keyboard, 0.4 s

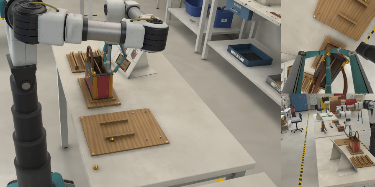R -76 749 1391, 0 100 1, -97 0 -26, 17, tips 0 -14 199, 15 6 199, -12 8 199. Base. Camera 909, 4 53 85, 100 -8 0

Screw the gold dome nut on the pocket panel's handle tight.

> q43 z7 thumb 0 -3 0 index 4 3 0 middle -3 1 0
